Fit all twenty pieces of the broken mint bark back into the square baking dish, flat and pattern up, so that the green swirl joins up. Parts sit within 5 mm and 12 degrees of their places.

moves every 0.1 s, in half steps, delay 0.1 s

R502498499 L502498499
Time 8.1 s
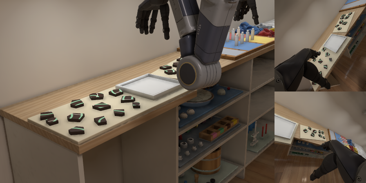C520 R605559615500600500458500591096t515488623i521606624m504606625r487607622l472604602e645565549 L514555537501600500542499409096t515512623i521394624m504394625r487393622l472396602e539571482

B502499502
B508497506
L502500499 B517494512
B526491519
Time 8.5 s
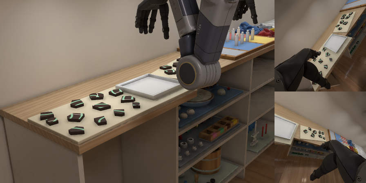C520 R602559617500600500456500590096t515488623i521606624m504606625r487607622l472604602e643565554 L513554538501600500544500410096t515512623i521394624m504394625r487393622l472396602e538571485

B533489525
R500504506 B539487529
B545485533
B550483537
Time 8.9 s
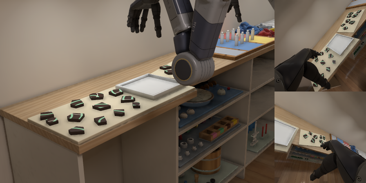C520 R587559635500600500448500586096t515488623i521606624m504606625r487607622l472604602e634565574 L505555548501600500552499414096t515512623i521394624m504394625r487393622l472396602e535571496

B553483540
B554482541
B555482541
B554482540
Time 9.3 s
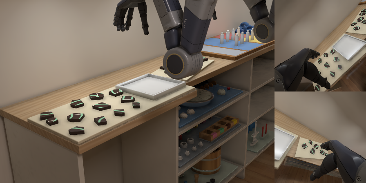C520 R564559656500600500438500578096t515488623i521606624m504606625r487607622l472604602e618565601 L493555559501600500562499422096t515512623i521394624m504394625r487393622l472396602e529571511

B552483539
B549484537
B544486533
B538487528
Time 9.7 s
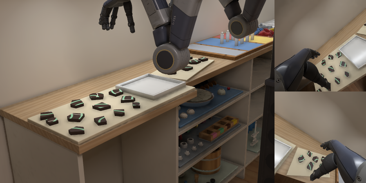C520 R540559672500600500430500571096t515488623i521606624m504606625r487607622l472604602e600565623 L481555568501600500571499429096t515512623i521394624m504394625r487393622l472396602e522571524

B532489524
B524492518
B516494512
B507497506
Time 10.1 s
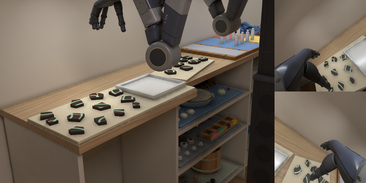C520 R527560679500600500426500567096t515488623i521606624m504606625r487607622l472604602e590565634 L474555572501600500575499433096t515512623i521394624m504394625r487393622l472396602e518571530

hold
hold
hold
hold
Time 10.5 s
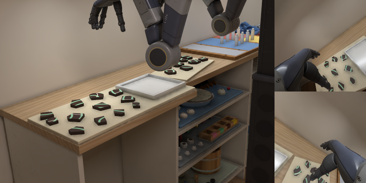C520 R527559678500600500425500567096t515488623i521606624m504606625r487607622l472604602e590565634 L475554571501600501575500434096t515512623i521394624m504394625r487393622l472396602e518571531

hold
hold
hold
hold
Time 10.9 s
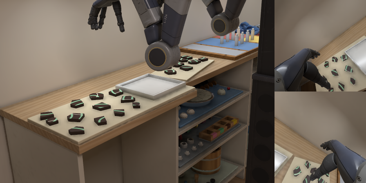C520 R527559679500600500425500566096t515488623i521606624m504606625r487607622l472604602e590565634 L474555572501600500575499434096t515512623i521394624m504394625r487393622l472396602e518571531

hold
hold
R500506500 L500506500e498506501
R500518500e498518501 L500518500e498520501
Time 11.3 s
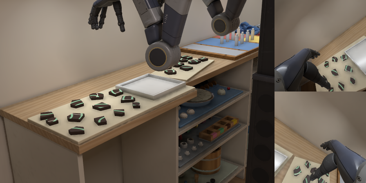C520 R527560679500600500425500567096t515488623i521606624m504606625r487607622l472604602e590566634 L474555572501600500575499434096t515512623i521394624m504394625r487393622l472396602e518572531

R502534499e500534500 L502534499e500534500
R503546497e503542497 L503546497e506544498
R503550497e503546495 L503550497e510546497
R502546499e502542496 L502546499e509544498
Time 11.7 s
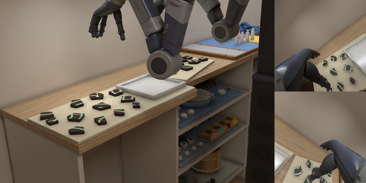C520 R527570679500600500425500567096t515488623i521606624m504606625r487607622l472604602e590575633 L474565572501600500575499434096t515512623i521394624m504394625r487393622l472396602e520580530

R502538499e498538501 L502540499e500540500
R502536499e498538504 L503538500e496540501
R502532499e497538505 L503532500e490538503
R503522500e494530508 L502520499e481530506
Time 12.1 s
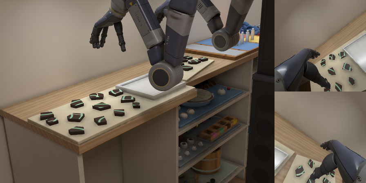C520 R527578679500600500425500567096t515488623i521606624m504606625r487607622l472604602e590583634 L474574572501600500575499434096t515512623i521394624m504394625r487393622l472396602e520589530

hold
hold
hold
hold
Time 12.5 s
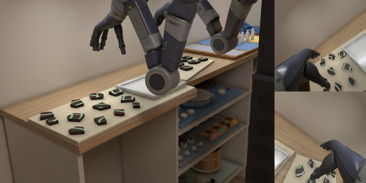C520 R527579679500600500425500567096t515488623i521606624m504606625r487607622l472604602e590585634 L474574572501600500575499434096t515512623i521394624m504394625r487393622l472396602e518591531

hold
hold
Li501500500r500505501
Lm501500500r500528499l501515506
Li502500500m502500500r501560478l505546502
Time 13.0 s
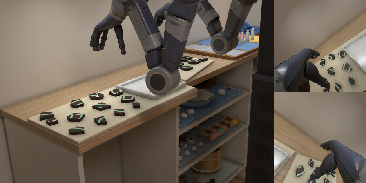C520 R527579679500600500425500567096t515488623i521606624m504606625r487607622l472604602e590585634 L474575572501600500575499434096t515512623i522395624m504394625r487403623l472399604e518591531

Lr502558452l507563477
Lr504534448l506547454
L502500499r502508467l504518458
Ll500500480
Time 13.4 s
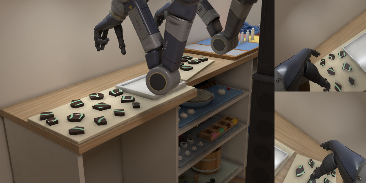C520 R527579679500600500425500567096t515488623i521606624m504606625r487607622l472604602e590585634 L474575572501600500575499434096t515512623i523394624m506394625r490460569l479462567e518591531

Lr500499497l501500496
Lr500500499l501500498
Ri501500500r500495501
Rm501500500r500472499l501485506 Ll500499498
Ri502500500m502500500r501440477l505454502
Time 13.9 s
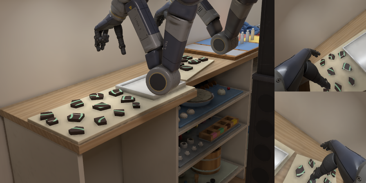C520 R527579679500600500425500567096t515488623i522605624m504606625r487597623l472601604e590585634 L474575572501600500575499434096t515512623i523394624m506394625r490460566l479461561e518591531

Rr502442452l507437477 Ll500500499
Rr505467448l506453454
Rr502492471l504482458
hold
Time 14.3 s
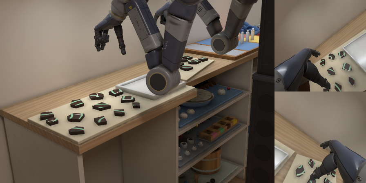C520 R527579679500600500425500567096t515488623i523606624m506606625r490540570l478538567e590585634 L474575572501600500575499434096t515512623i523394624m506394625r490460566l479461560e518591531

Rr500500498l501500496
R503504503500502500500r500501496l501500497
R504514515500508500500r500500498l501500498
R508530528500512500500t500505501i500492501m500495500r500500498l500501498
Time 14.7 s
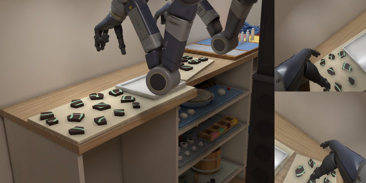C520 R527581680500600500427500568096t515488623i523606624m506606625r490540567l479538560e590585634 L474575572501600500575499434096t515512623i523394624m506394625r490460566l479461560e518591531

R510554536500514500500
R511576538501516502500t500510501i501488501m500489500
R513584534501516502500t500514500i501488500m500488500
R512584527500514500500t500513500i500489500m500488500
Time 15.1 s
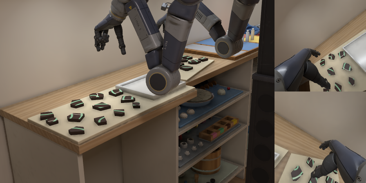C520 R529596688500600499435500576079t515499624i524592626m506595625r490540566l479539560e595589628 L474575572501600500575499434096t515512623i523394624m506394625r490460566l479461560e518591531

R510586521502514499500t500512500i500489500m500488500
R506580513503512500500t500512500i500490500m501488500
R504564505501510502500t500506500i500495500m501489500
R503542500501508502500t500504500i500496500m500495500
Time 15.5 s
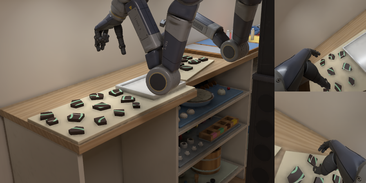C520 R530613692500600500443500582051t515513624i524579626m507580625r490540566l479539560e599591622 L474575572501600500575499434096t515512623i523394624m506394625r490460566l479461560e518591531

R502518499t500499500i500499500m499500500
Rt500504500i500496500m500499500r500500499
Rt500501500i500499500r499500500
Rt500503500i500498500r500500499
Rt500501500i500501500r500500501
Rr501500500
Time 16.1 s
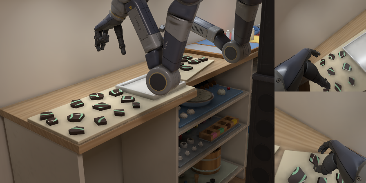C520 R530616692500600500444500583046t515516624i524577626m507577625r490540566l479539560e599592621 L474575572501600500575499434096t515512623i523394624m506394625r490460566l479461560e518591531

R503498497
hold
Rr499500500
R502498499
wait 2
R502504499
R501512502
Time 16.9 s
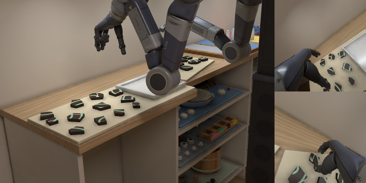C520 R530616692500600500444500583046t515516624i524577626m507577625r490540566l479539560e600592621 L474575572501600500575499434096t515512623i523394624m506394625r490460566l479461560e518591531

R501520502
R501526502
R501528502
R501528504
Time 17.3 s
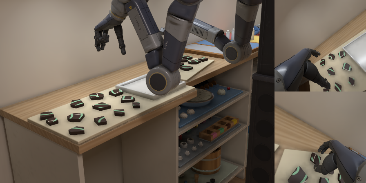C520 R530621692500600500444500583046t515516624i524577626m507577625r490540566l479539560e600592620 L474575572501600500575499434096t515512623i523394624m506394625r490460566l479461560e518591531

R501522504500502500500
R500516503
R500508500500500500500
R502502499
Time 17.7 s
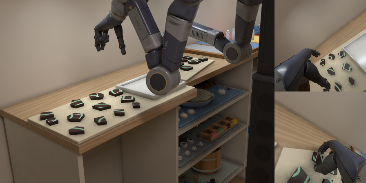C520 R530625693500600500445500583046t515516624i524577626m507577625r490540566l479539560e600592620 L474575572501600500575499434096t515512623i523394624m506394625r490460566l479461560e518591531

R502500499
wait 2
R503500497
R504502499t500502500i500497500m500497500
Rt500505500i500494500m500495500
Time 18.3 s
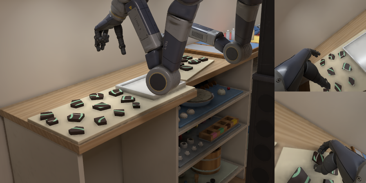C520 R530626693500600500444500583046t515516624i524577626m507577625r490540566l479539560e600592619 L474575572501600500575499434096t515512623i523394624m506394625r490460566l479461560e518591531

Rm500495500
Rt500504500i500494500m500495500
Rt500504500i500494500m500495500
Rt500504500i500494500m500495500
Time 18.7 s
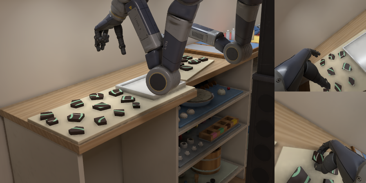C520 R531626693500600500444500583034t515521624i524570626m507571625r490540566l479539560e600592619 L474575572501600500575499434096t515512623i523394624m506394625r490460566l479461560e518591531

Rt500499500i500494500m500495500
Rt500503499i500498499m500499499
Rt500508499i499497499m500498499r500501498l500500498
Rt501512498r500500497l501500497
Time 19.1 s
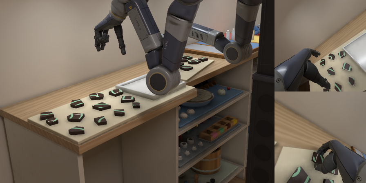C520 R530626693500600500444500583032t515520624i524567626m507568625r490540566l479539560e600592619 L474575572501600500575499434096t515512623i523394624m506394625r490460566l479461560e518591531

Ri499496499m500497499
Ri500494499m499495499r500500497l501501497
Rr500500497
Rl500500498
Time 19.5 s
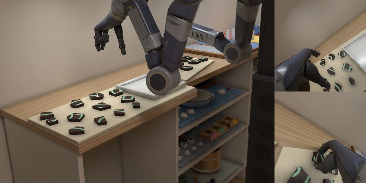C520 R530626693500600500444500583030t515523624i524567626m506569625r490540562l479540556e600592619 L474575572501600500575499434096t515512623i523394624m506394625r490460566l479461560e518591531

Rr500500497l500500498
hold
Rr500501497l500501498
hold
R503494497
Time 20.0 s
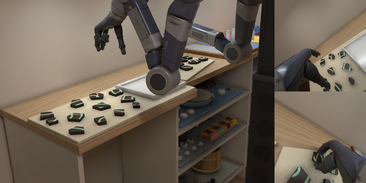C520 R530626693500600500444500583030t515522624i524567626m506568626r490541558l478541553e600592619 L474575572501600500575499434096t515512623i523394624m506394625r490460566l479461560e518591531

R502488496r500501498l500501498
R498480491500498500500
R493474485500496500500
R486472478500488500500i499495498r500502499
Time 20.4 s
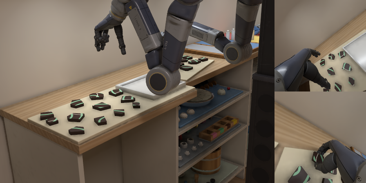C520 R530622692500600500443500582030t515522624i524567626m506568626r490541556l478542551e600592619 L474575572501600500575499434096t515512623i523394624m506394625r490460566l479461560e518591531

R482474473500480500500
R479476466500474500500
R475476458500470500500
R474478454500468500500
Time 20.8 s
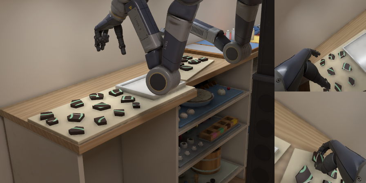C520 R525617684500600500429500570030t515522624i524567625m506568626r490543556l478542551e600592620 L474575572501600500575499434096t515512623i523394624m506394625r490460566l479461560e518591531

R473482452500468500500
R471486451498468501500
R471486451498466501500
R471488451500466500500
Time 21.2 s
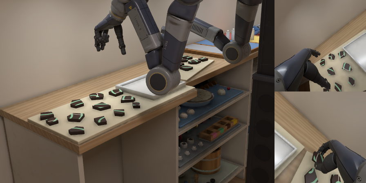C520 R518614674500600500413500550030t515522624i524567625m506568626r490543556l478542551e599592620 L474575572501600500575499434096t515512623i523394624m506394625r490460566l479461560e518591531

R470490449500466500500
R469490451500466500500
R469492451500468500500
R470494449498468501500
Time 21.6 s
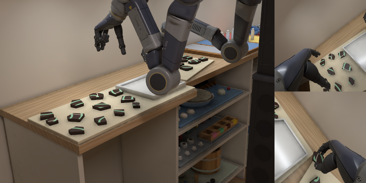C520 R511612663501600501403500526030t515522624i524567625m506568626r490543556l478542551e597591622 L474575572501600500575499434096t515512623i523394624m506394625r490460566l479461560e518591531

R470492449498466501500
R471494451500466500500
R473496450500468500500
R473498450498468501500
